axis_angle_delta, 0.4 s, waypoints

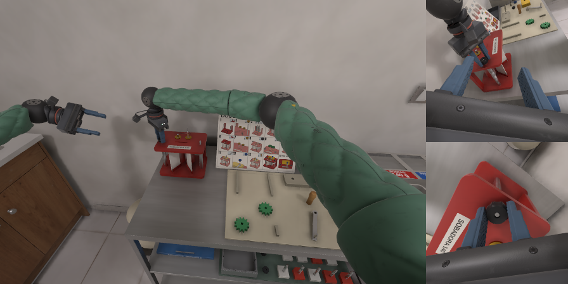R 911 87 1061, 0 -1 -100, 86 50 -1, 29. L 855 302 1198, -11 -95 -31, -79 27 -55, 65. Base. Camera 154 -11 1568, 79 -17 -59, -20 -98 1

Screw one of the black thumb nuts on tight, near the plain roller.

right position: 0.0 -0.2 0.1; rotation: 0.00 -0.01 -1.00 50.3; gripper: 1.6
left position: 0.0 0.0 0.0; rotation: 0.97 -0.26 0.01 0.4
base: 0.0 0.0 -0.1
